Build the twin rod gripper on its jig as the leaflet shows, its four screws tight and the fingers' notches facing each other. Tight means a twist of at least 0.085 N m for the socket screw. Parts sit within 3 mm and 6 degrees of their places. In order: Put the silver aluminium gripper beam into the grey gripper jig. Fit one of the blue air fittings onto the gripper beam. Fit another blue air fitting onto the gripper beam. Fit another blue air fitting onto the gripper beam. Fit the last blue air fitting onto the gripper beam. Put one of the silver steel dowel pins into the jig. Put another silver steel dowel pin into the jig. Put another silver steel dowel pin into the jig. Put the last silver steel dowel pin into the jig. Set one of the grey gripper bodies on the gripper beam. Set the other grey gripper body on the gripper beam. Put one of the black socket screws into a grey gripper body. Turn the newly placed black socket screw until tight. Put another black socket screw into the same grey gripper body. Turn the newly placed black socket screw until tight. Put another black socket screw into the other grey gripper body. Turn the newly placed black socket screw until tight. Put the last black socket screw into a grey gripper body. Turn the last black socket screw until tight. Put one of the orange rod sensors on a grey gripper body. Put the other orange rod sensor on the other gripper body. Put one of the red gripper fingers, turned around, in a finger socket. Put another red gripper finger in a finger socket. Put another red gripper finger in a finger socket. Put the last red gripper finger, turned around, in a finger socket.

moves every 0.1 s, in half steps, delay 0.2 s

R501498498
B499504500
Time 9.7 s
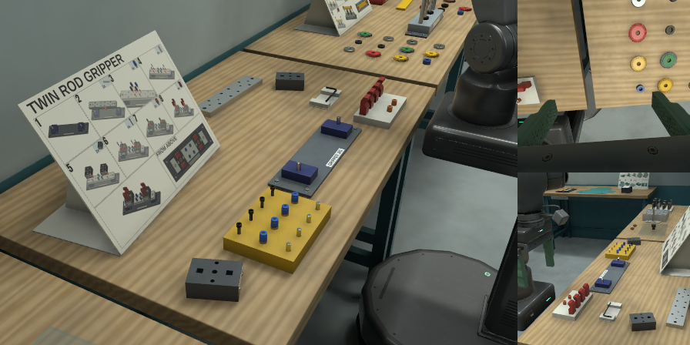C532 R605574656500600500546500589110e634490572

B496516500
B491530500
B488542499
B486551499
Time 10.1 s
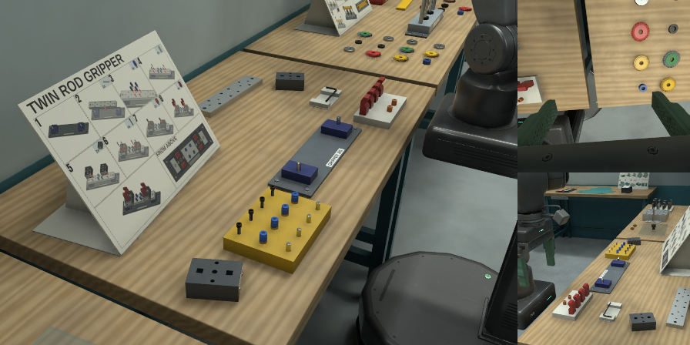C532 R604574653500600499546501589110e633490569

R501500498 B485554499
B485551499
B487544499
B490534500
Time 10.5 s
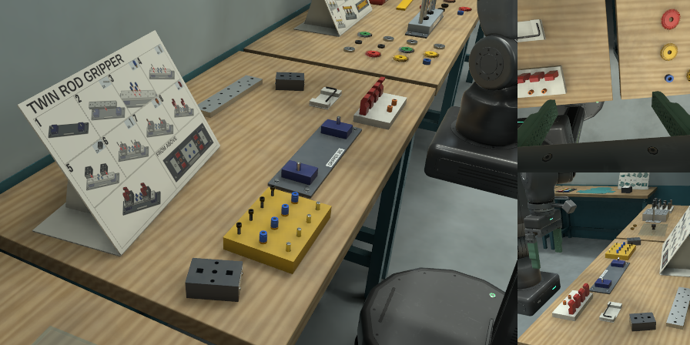C532 R599574626500600500546500589110e628490542

B494520500
hold
hold
hold
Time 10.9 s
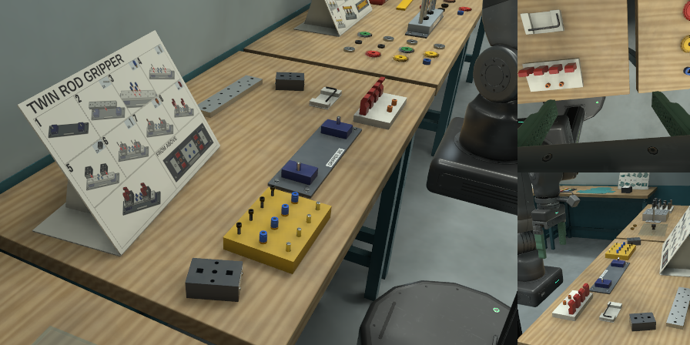C532 R597574615500600500546500589110e626490532

hold
hold
R481510493500492500500
R459526490500484500500
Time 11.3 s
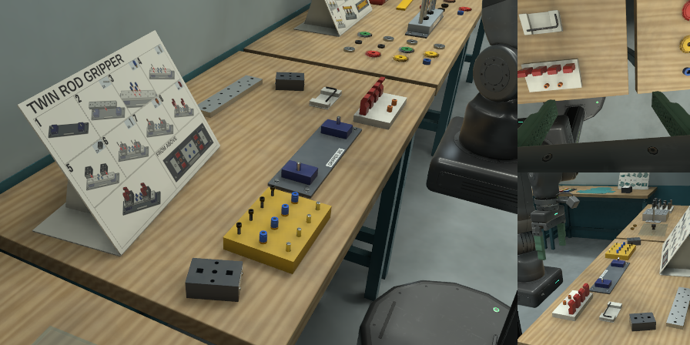C532 R597574617500600500546500589110e626490532

R433542485500474500500
R414552481500466500500
R403558479500462500500
R401558480502460501500
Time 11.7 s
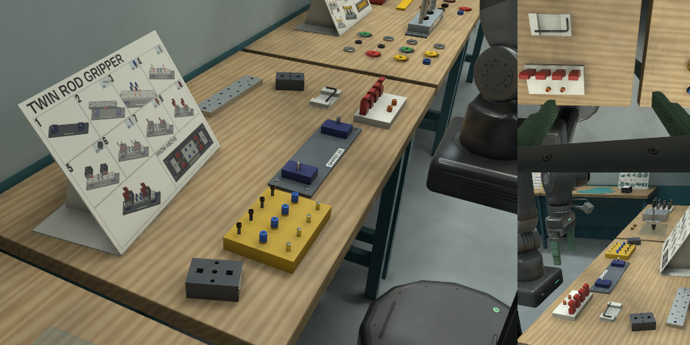C532 R584583614501600500529500596110e620492535

R399558480501460503500
R400558478499460502500
R400556478499460502500
R400556478499460502500
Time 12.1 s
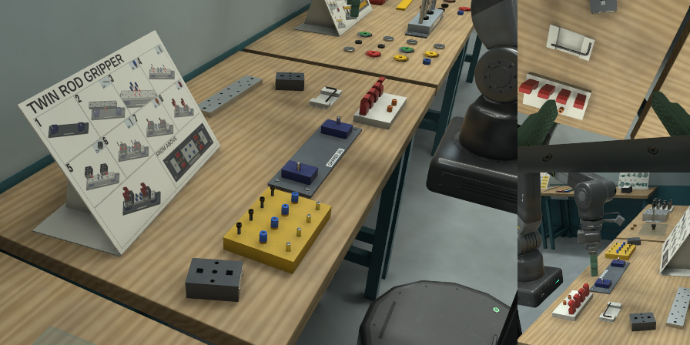C532 R561596610501600500498500600110e607496541

R399556480501460503500
R399556480501460503500
R399552480499460502500
R399552480500458500500
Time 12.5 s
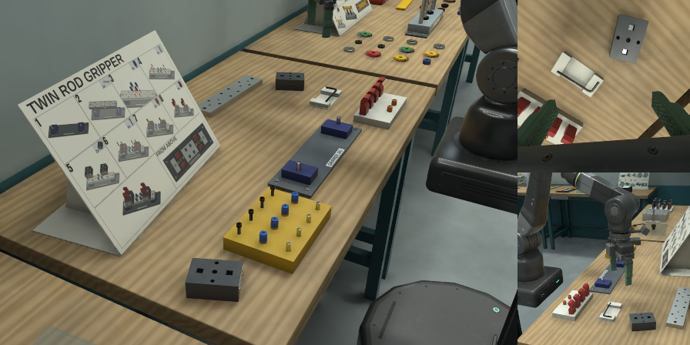C532 R538609606500600500468500595110e592504546

R397552479502458501500
R398552477501460503500
R397550479499460502500
R397548479499458502500
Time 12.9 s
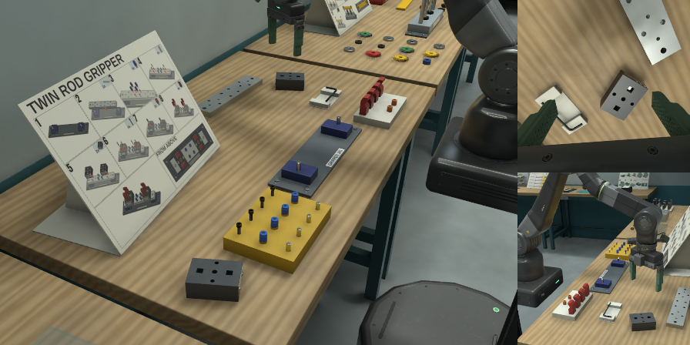C532 R515621601501600500440500580110e575515548

R403544481499460502500
R411538482501464503500
R433528485501472503500
R456518491499482502500
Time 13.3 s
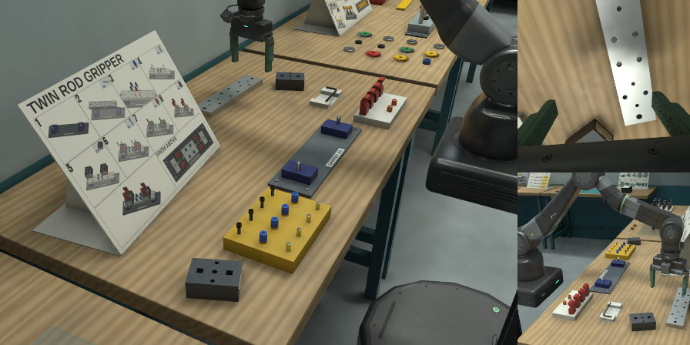C532 R496630598501600500421501561110e563526548

R480506497499492502500
hold
R503498499
hold
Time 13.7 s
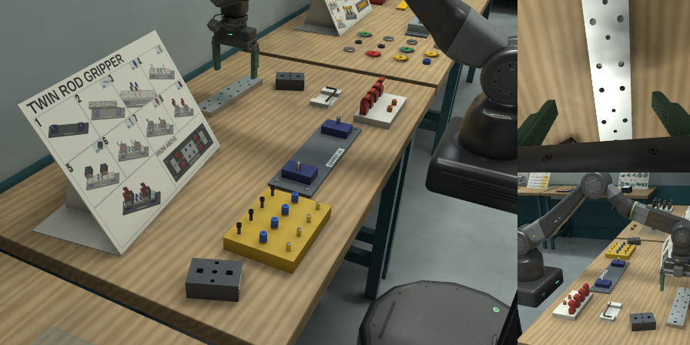C532 R487634596500600500414500551110e556535548

hold
hold
hold
R503496499
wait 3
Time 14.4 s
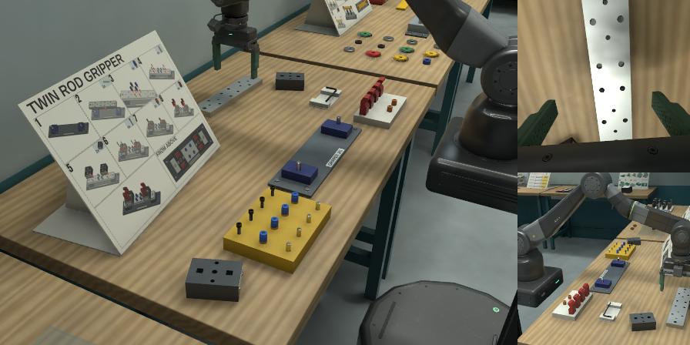C532 R487634596500600500414500551110e556534548

R492520497500500500464
R483542494500498500500
R479558493
R485562495
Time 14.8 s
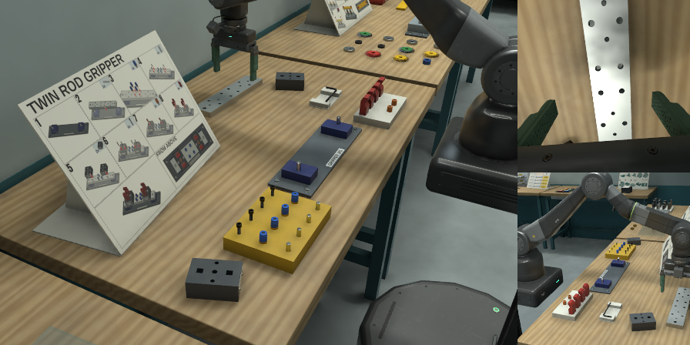C532 R485638595500600500414500551100e554538548

R494552498
R500536500
R503518499
hold
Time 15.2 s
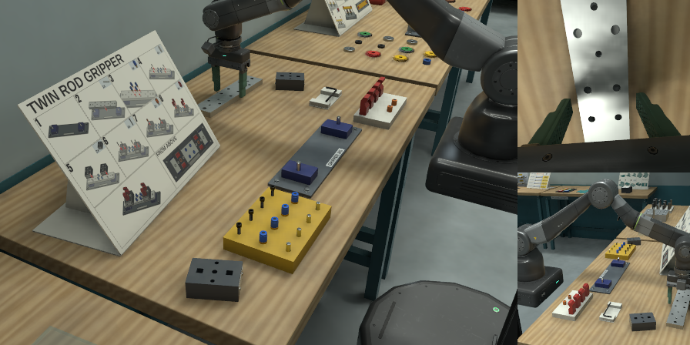C532 R483650595500600500414500550074e549545549

hold
R502498501
hold
R502498501500500500460
R501498498500500500460
R501498498500500500460
hold
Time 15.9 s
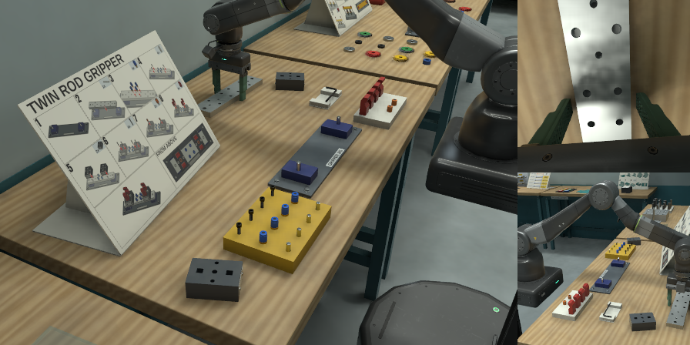C532 R483651595500600500414500550074e549545549

R502498501502500501460
R502498501502500501490
R502488501500500500490
R502472501500500500490
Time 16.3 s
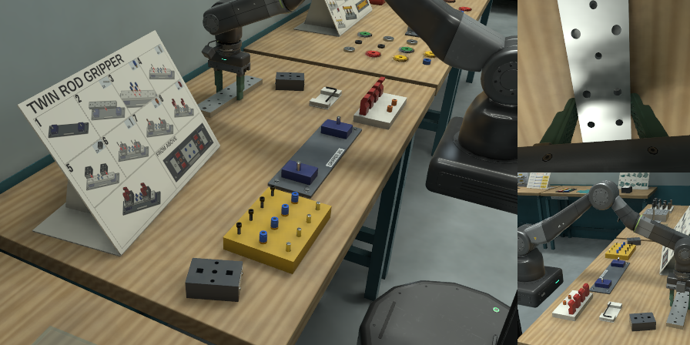C532 R483651595500600500414500550058e549545549

R503450497
R507440492
R521438477
R539446454500498500500
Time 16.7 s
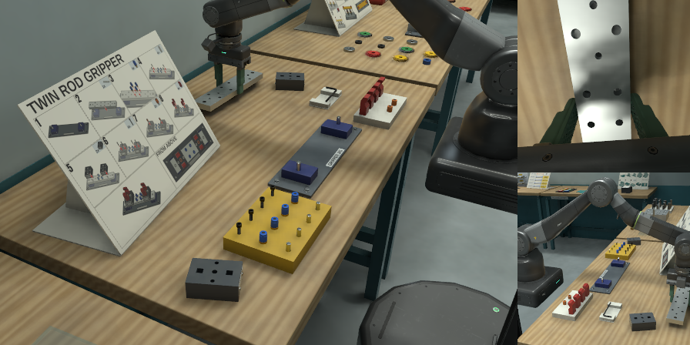C532 R484643594500600500414500550058e552540548

R552456436
R558466429500498500500
R559474427500498500500
R560478425
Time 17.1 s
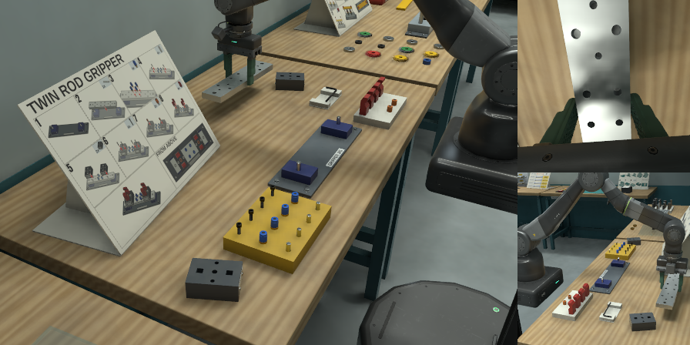C532 R494634582500600500413500549058e560525540

R562480426501498498500
R564482427
R562484426498496499500
R562486426
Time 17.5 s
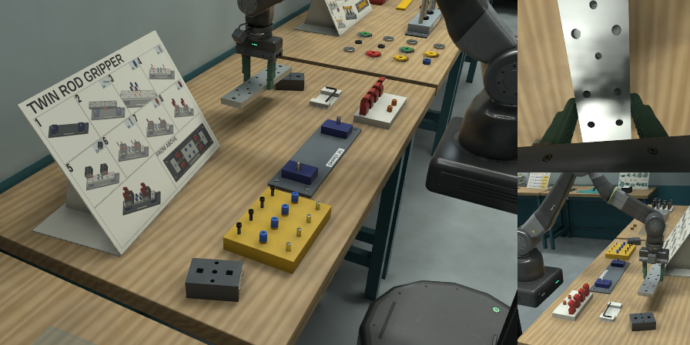C532 R507631565500600501412500548058e570513530

R562486426
R561486428500498500500
R553488438
R539490454
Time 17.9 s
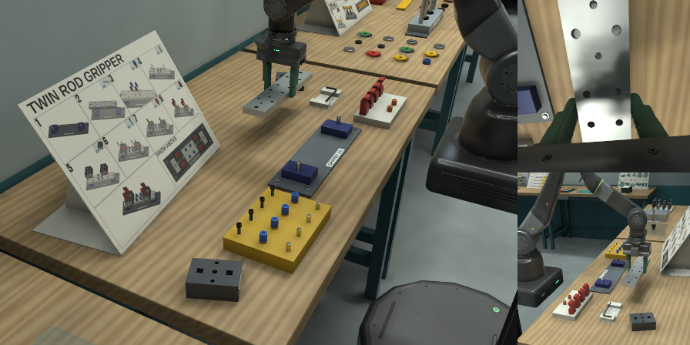C532 R518629551500600500412500547058e578506524

R522492474
R510494491
hold
hold
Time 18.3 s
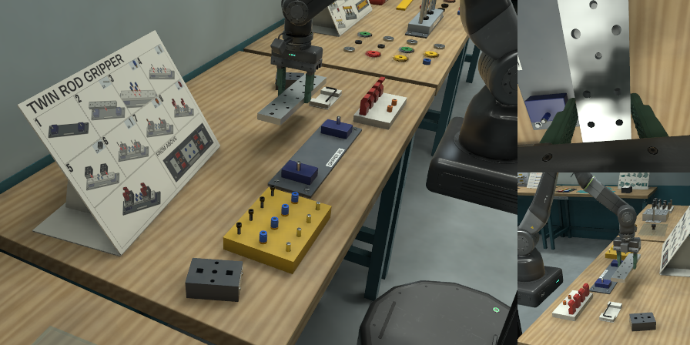C532 R525628542500600500411500546058e584502518

R512496483
R521498465
R525500452500498500500
R529502447
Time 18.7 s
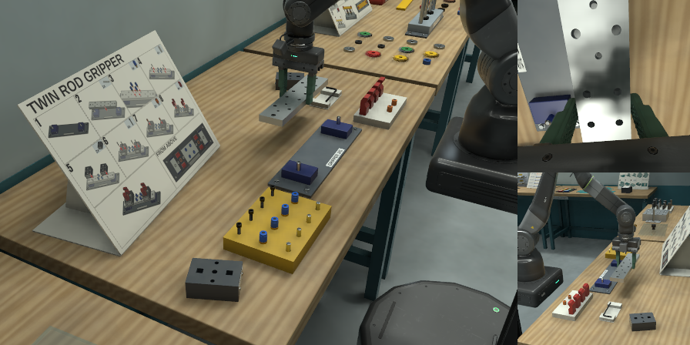C532 R527628538500600500411500546058e586501516

R530502443
R530502445
R532506445
R529508447
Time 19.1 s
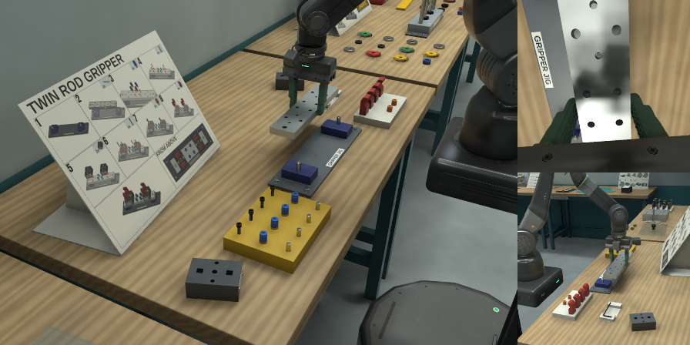C532 R533630526500600500411500546058e589499511

R528514450
R523518459
R514520477
R506516494
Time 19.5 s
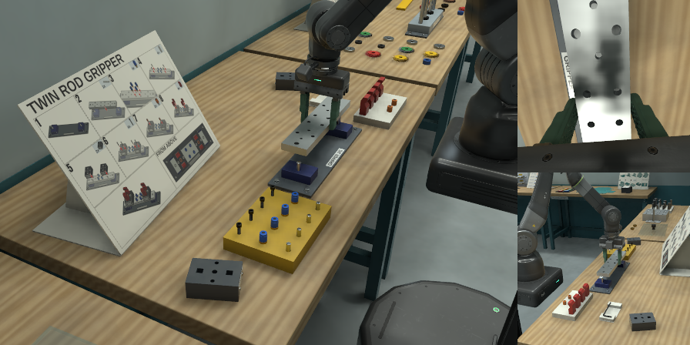C532 R538634516500600500411500546058e590499506

R502510501
R502504501
R502500501
R504498501
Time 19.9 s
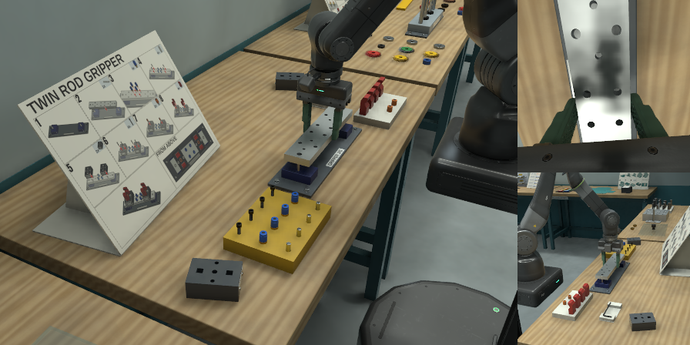C532 R539638514500600500411500546058e587500504

R504500501
R502500501
R502500501
R504502501
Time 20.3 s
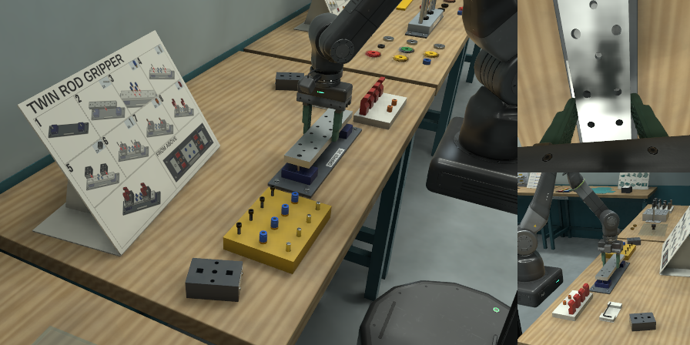C532 R539639514500600500411500545058e586501504

hold
hold
hold
R501500503
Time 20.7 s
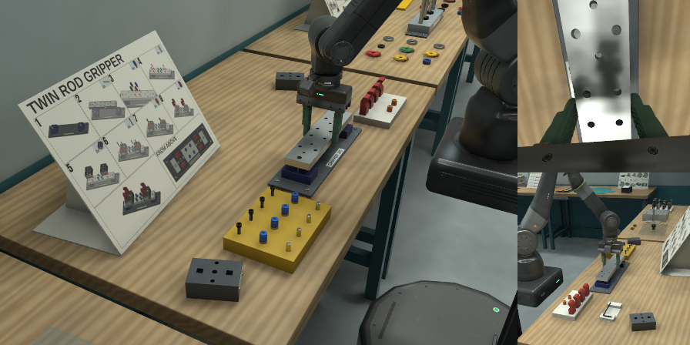C532 R539640514500600500411500545058e586501504

R501506503
R503508503
R504508501
R504506501
R503504503
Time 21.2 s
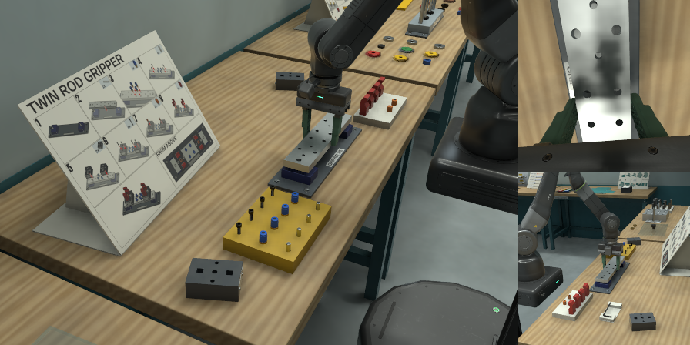C532 R539642514500600500411500546058e583503504

hold
hold
R504500501500500500510
hold
hold
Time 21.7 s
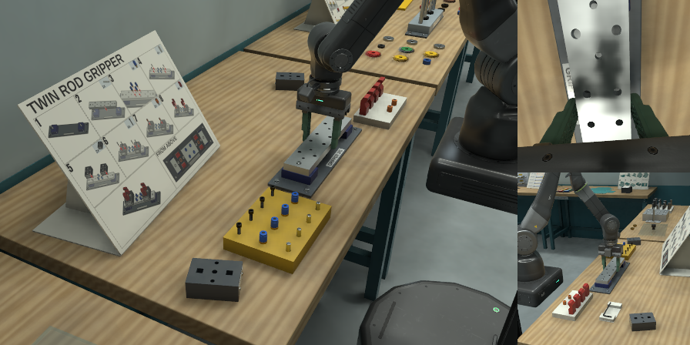C532 R539643514500600500411500545058e582503504

hold
hold
hold
R502496501
R502480501
